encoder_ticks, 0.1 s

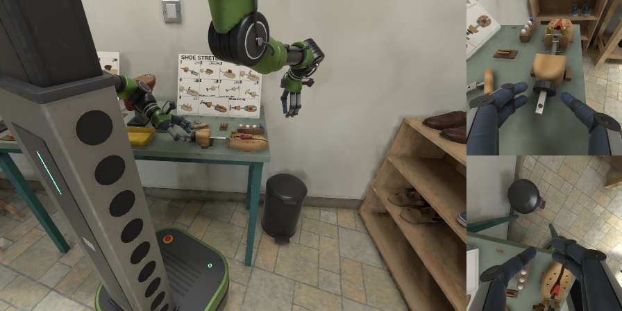R joints 13 8 77 37 -67 110, 546 -266 917, 0 -1 -100, -68 -73 1, 23, tips 0 -21 146, 12 19 146, -12 19 146. L joints -2 -24 79 58 -74 -12, 289 47 839, 54 -57 -62, -80 -58 -16, 51, tips 0 35 145, 12 -34 146, -12 -33 146. Torso joints 833. Base. Camera -292 -503 1265, 72 42 -56, 52 -86 2
2195,2139,2924,2466,1284,3304,23,0,-21,146,12,19,146,-12,19,146,2020,1780,2943,2703,1208,1913,51,0,35,145,12,-34,146,-12,-33,146,833,0,0,2048

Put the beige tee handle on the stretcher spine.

2195,2139,2924,2466,1284,3304,23,0,-20,145,12,19,146,-12,19,146,2062,1751,3002,2679,1163,1918,51,0,35,145,12,-34,146,-12,-34,146,833,0,0,2048
